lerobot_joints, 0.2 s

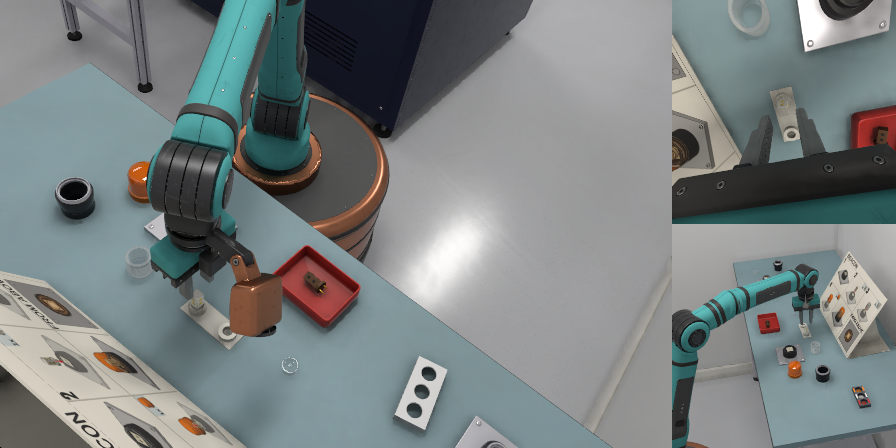R joints -41 15 82 0 84 -60, 630 488 79, 0 0 -100, -98 -18 0, 30. Camera 876 900 854, -49 -38 -78, -74 65 15
{"j1.pos": -40.6, "j2.pos": 14.9, "j3.pos": 81.6, "j4.pos": -0.1, "j5.pos": 83.5, "j6.pos": -59.8, "grip.pos": 27}

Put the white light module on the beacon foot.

{"j1.pos": -40.5, "j2.pos": 14.9, "j3.pos": 82.6, "j4.pos": -0.2, "j5.pos": 82.3, "j6.pos": -59.9, "grip.pos": 27}
